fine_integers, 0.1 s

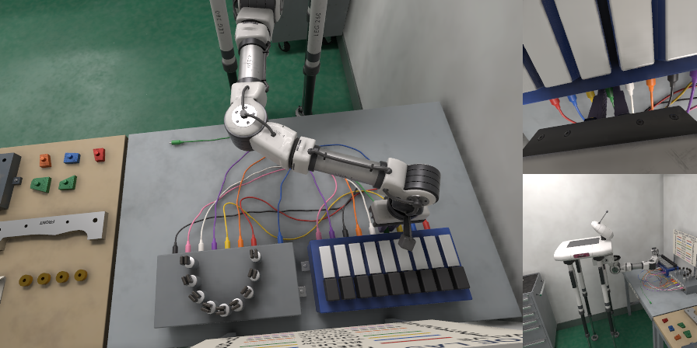R 745 354 51, 13 2 -99, 19 -98 0, 13. Base. Camera 945 107 824, -38 -10 -92, -10 99 -6
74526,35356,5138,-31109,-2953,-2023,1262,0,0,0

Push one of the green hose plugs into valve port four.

75480,35568,5136,-31072,-2954,-2105,0,10,6,3
